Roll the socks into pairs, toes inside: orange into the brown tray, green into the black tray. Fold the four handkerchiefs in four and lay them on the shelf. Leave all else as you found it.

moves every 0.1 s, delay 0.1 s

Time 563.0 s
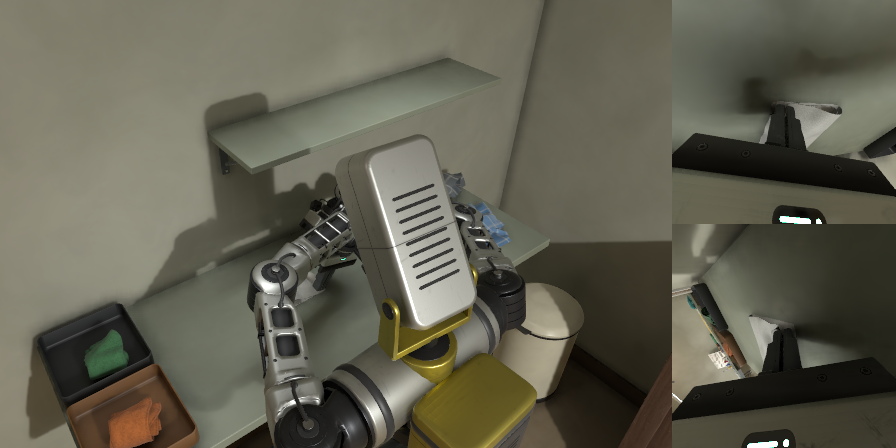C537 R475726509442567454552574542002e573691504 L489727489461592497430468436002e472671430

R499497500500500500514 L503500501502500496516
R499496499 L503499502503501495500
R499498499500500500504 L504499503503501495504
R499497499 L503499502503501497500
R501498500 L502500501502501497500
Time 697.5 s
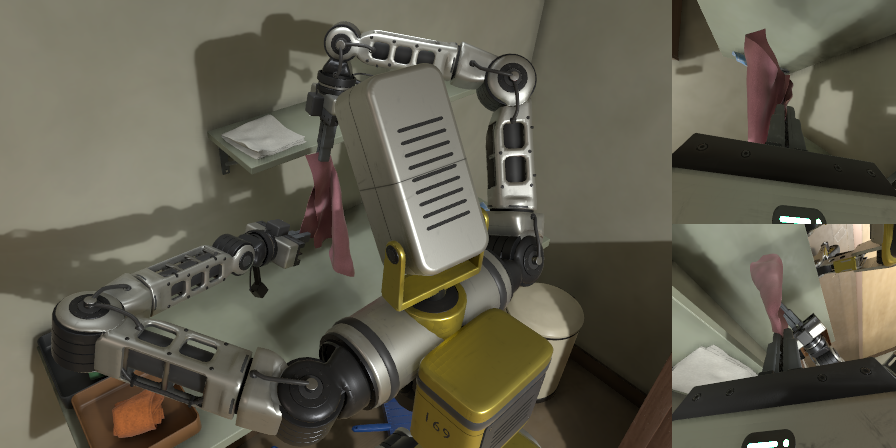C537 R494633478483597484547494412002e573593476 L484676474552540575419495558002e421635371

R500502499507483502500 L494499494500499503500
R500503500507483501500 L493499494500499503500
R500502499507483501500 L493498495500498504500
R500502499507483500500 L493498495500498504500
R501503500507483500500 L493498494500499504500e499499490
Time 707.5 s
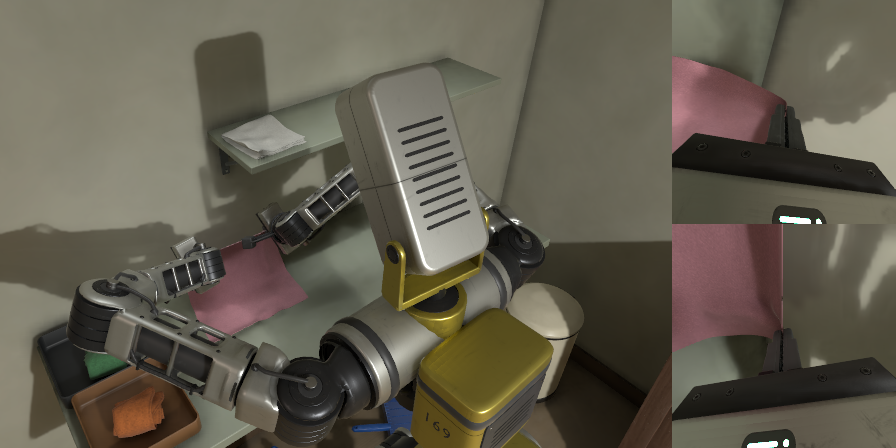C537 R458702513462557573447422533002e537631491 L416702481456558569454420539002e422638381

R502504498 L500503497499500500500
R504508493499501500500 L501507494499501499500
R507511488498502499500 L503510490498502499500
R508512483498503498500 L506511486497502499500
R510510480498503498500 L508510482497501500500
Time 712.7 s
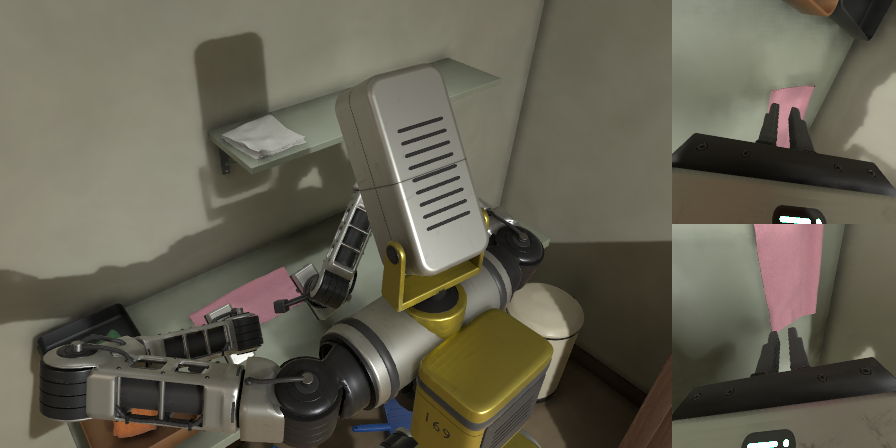C537 R482718475469570565445431548014e531637488 L440718443461572557453431555017e418648362

R509497508490498505500 L505498518494500498500
R511496510487497507500e542491522 L506497522492499497505
R512497511485497507500 L507497524492499496500
R511497511485498507505 L508497524492500496503
R510497510486498507500 L508498523492500496500
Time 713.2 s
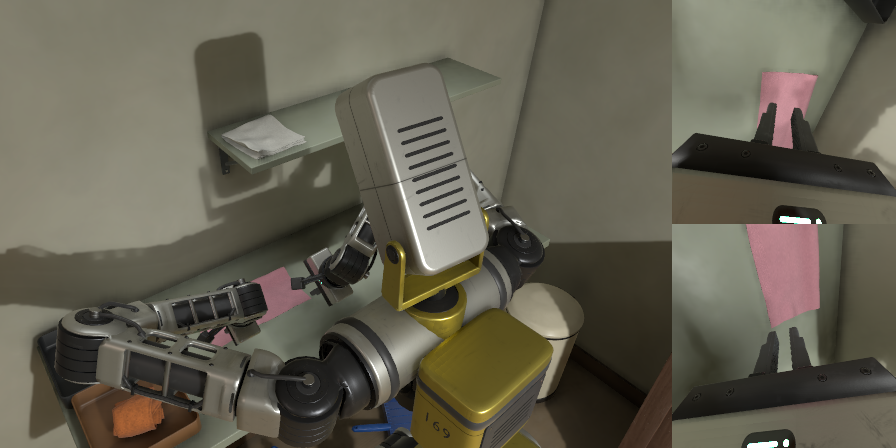C537 R488716480458579544450439562022e553634500 L443717455466582546449442564025e421643378

R509498510486497507500 L508497523493500496503
R508499509485497507500 L508498522493500496500
R507498509485498507504e550515506 L508499522493500496503
R505499508486498507500 L508499522494500496500
R505500508486498508500 L509499521495500496503e512498522
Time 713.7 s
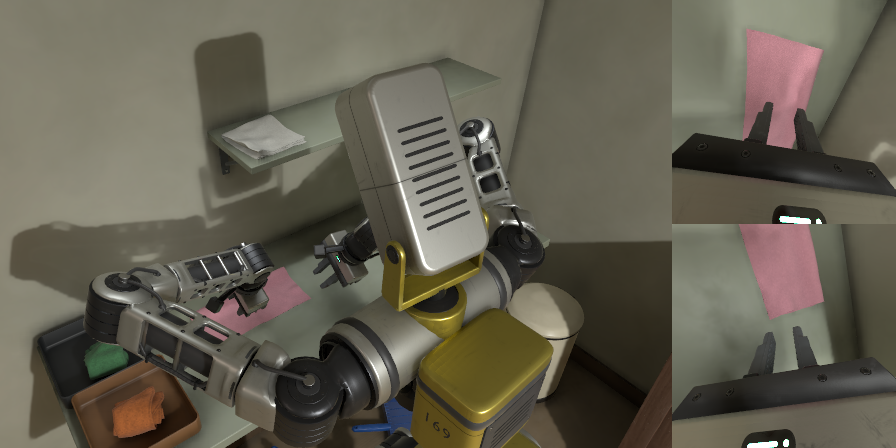C537 R492715485446582519454452575026e580640504 L448716467472590535445456571031e426641391

R504500507485498508500e534511497 L510500520495500496500
R503500508485499508503e529514496 L510500519495500496500
R502501508486499508500e525514496 L509501518496500496500
R501501508486499508500e521513496 L509500518497500497505
R501501508486500508500e516513496 L509501517497500498500
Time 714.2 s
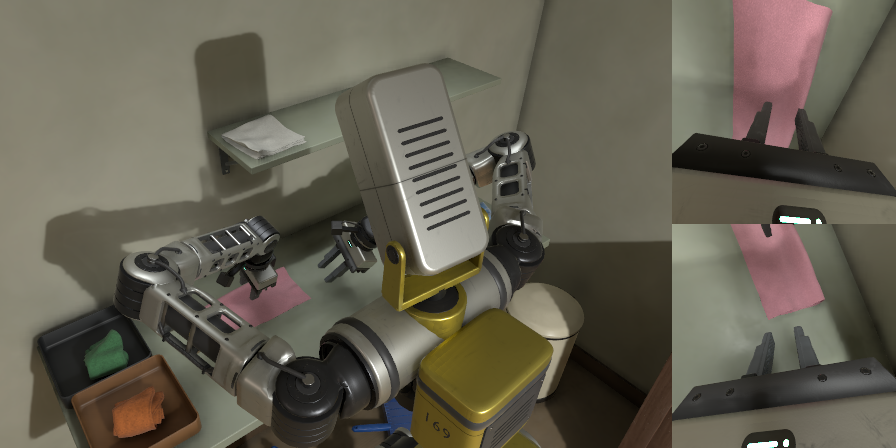C537 R493715489434575496458468585029e595646503 L453716478479594527442466574039e433642402

R500501509486500508503e514515496 L510501517496500498500
R499502509486499508500e512518497 L510501518496500497500
R498502509486499508500e510524496 L510502518496500497504
R498502510486498507500 L510502519496500497500
R497504511486497507507 L510504520495500496500
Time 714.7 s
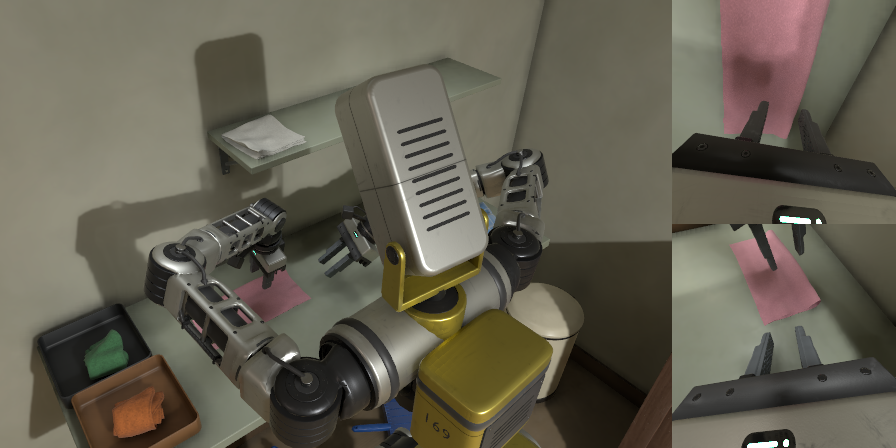C537 R493716495424561476461487591032e601657501 L458717488484597519440476576043e441646412

R493504513486495506500 L510504524494500495500
R491504513487493505503 L511506525493500494500
R490503510492493505500 L508509518494500495500
R491502506497493504500 L503510511496500497500
R495501502499496502500 L500506505498500498500
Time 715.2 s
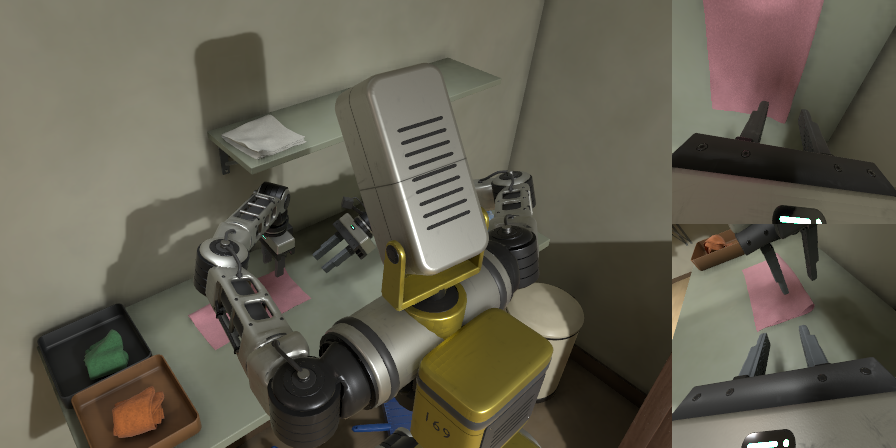C537 R489718501423548458452500588042e594668502 L463720498493599508439490578043e457654424

R499501500500499501500
R500500499
hold
hold
R500500500 L499502500
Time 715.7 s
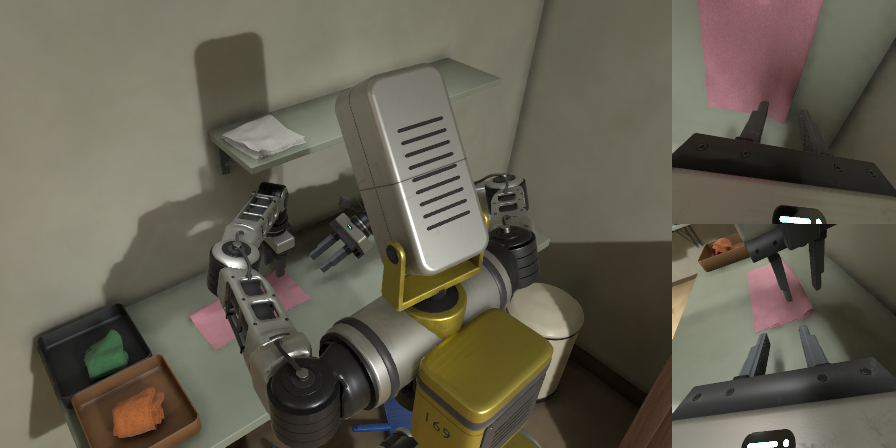C537 R488718501423547456450500586042e594669502 L463721499495600507439491578043e458655424

L499505500499499500500
L499508500498499499500
L500510500497500498500
L499511500497500498500
L500511500497500498500
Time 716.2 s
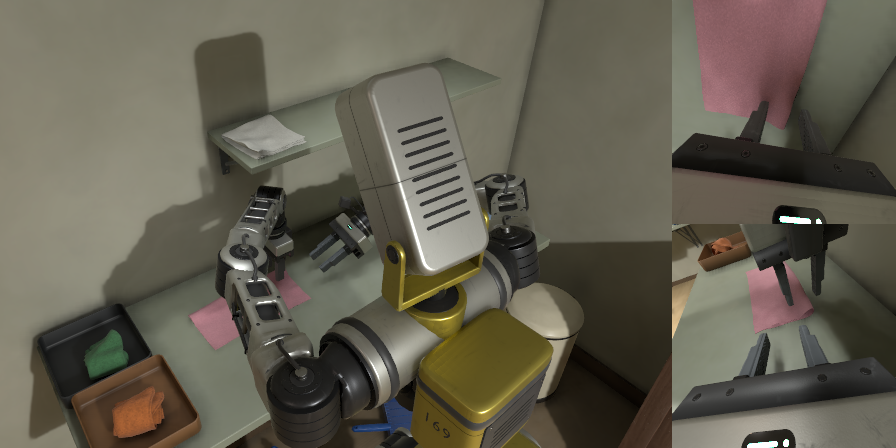C537 R488718501424547456450500586042e594669502 L462726499497600503438496578043e462659426

L500509500
L500506500499500499500
L499503500
hold
hold
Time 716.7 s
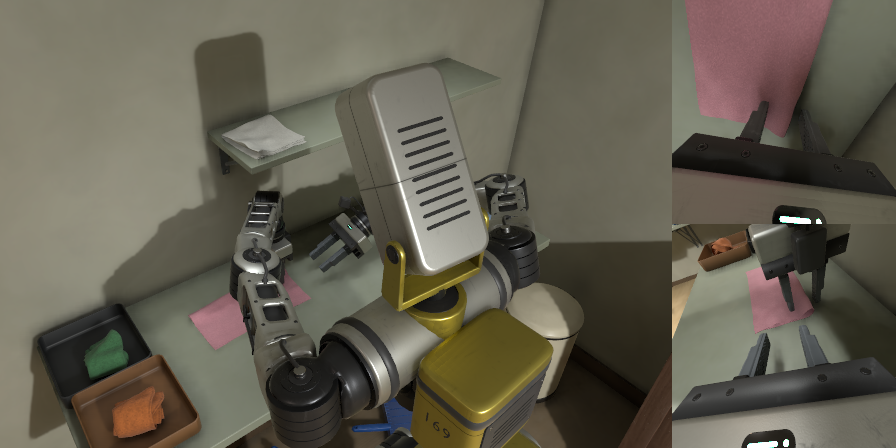C537 R488718501423547456450500586042e594669502 L462729499499600501438499578043e466661427

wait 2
L500501500
hold
L500501500500500500492
L501500499
L501500498500500500487
L501500497
L502501497500500500490
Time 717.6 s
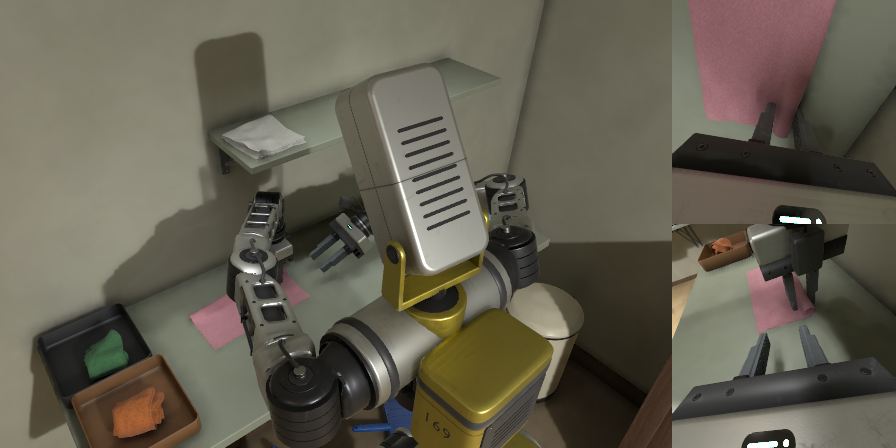C537 R488718501424547456450500586042e594669502 L463729498499600501438499578015e464661426

L502501497
L503501497500500500494
L503501496
L503501496500500500493
L503502497499500500493
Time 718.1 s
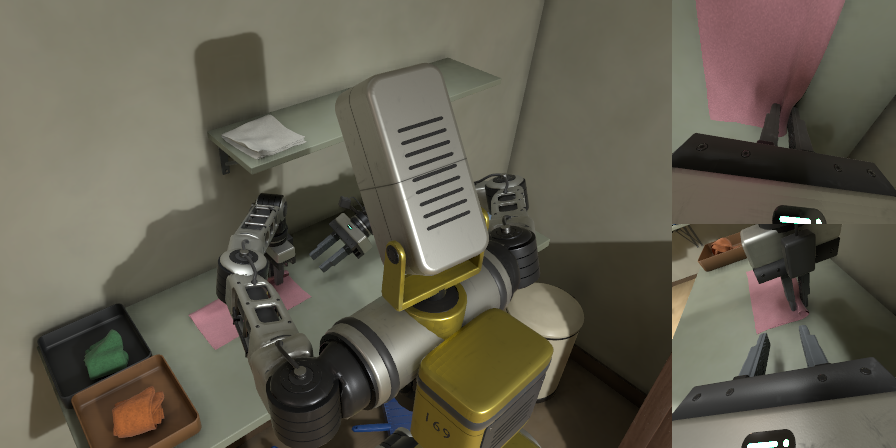C537 R488718501424547456450500586042e594669502 L464729496499600501438498578012e460660425

L503502497499500500494
L502502497500500500494
L501502498500500500494
hold
hold
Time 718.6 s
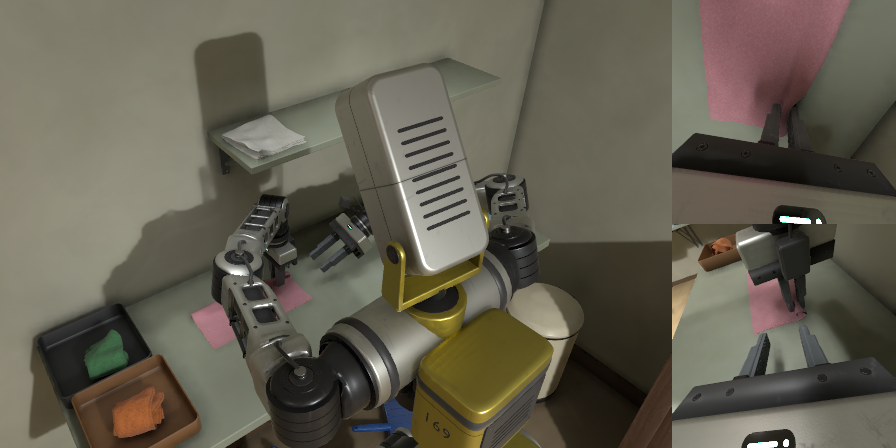C537 R488718501423547456450500586042e594669502 L465729495499600501438498578012e459660424

hold
L501499499500500499500
L501495499501500498500
L501489499503500496500
L502485498504500495500
L503484497505500495500
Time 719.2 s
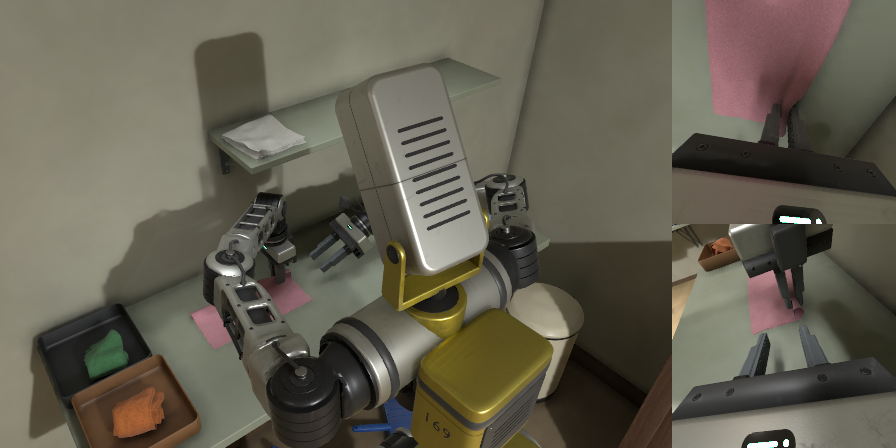C537 R488718501424547456450500586042e594669502 L465725495504600505438499578012e453658421

L503485496506500496500
L503486495507499497500
L504487495508499497500
L505488494509499497500
L504489493509499497500
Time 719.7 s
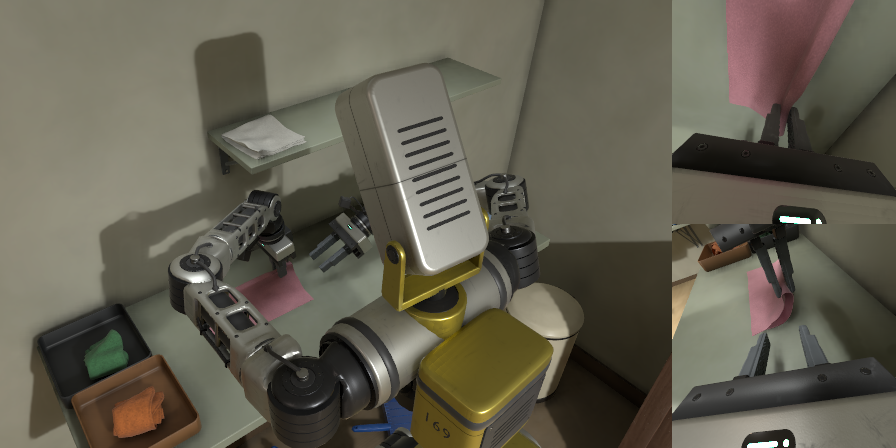C537 R488718501423547456450500586042e594669502 L468717492509598519436491577012e441654413

L504491494507499498500e485494486
L503494496505499499500e491494491
L502498498503500500500e495496494
hold
hold
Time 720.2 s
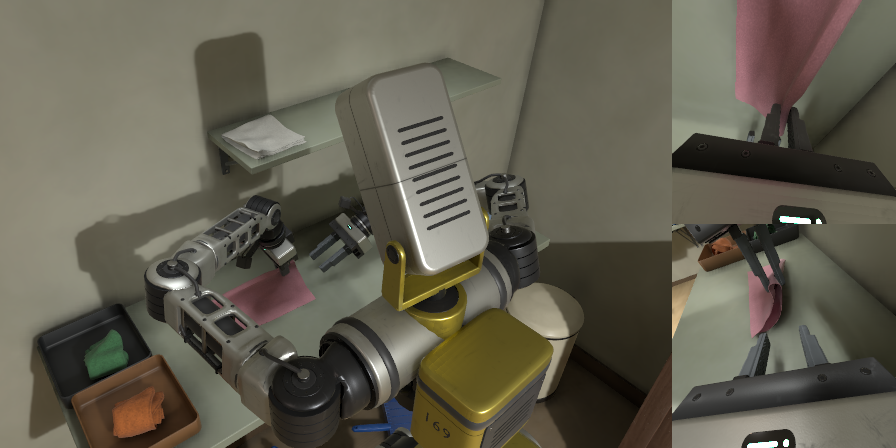C537 R488718501424547456450500586042e594669502 L469714490510595528436485575012e437652408

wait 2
L500500500
R500500499499500500500 L500499499
R499499498496501499500 L501498498501500500500
R499499496494502498500 L503498497502499500500
R499499494492502498500 L504497495502499501500
R499498493490502498500 L504496494502500501500
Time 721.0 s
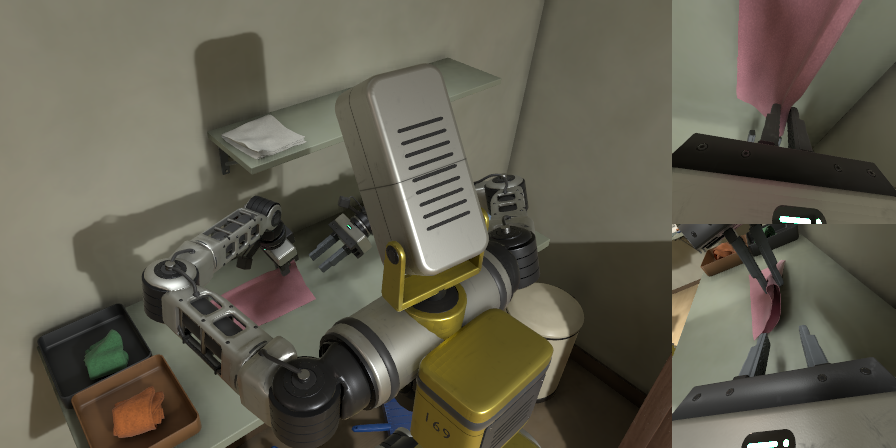C537 R487718499424545453452508587042e593669502 L470713488510595530435483574012e435651407

R498498493489502497500 L504496494502499501500
R498499493489502497500 L504496494502499501500
R499499493489503498500 L505496494503499501500
R499498494491503498500 L504496495
R499498496493502498500 L502497496501500501500
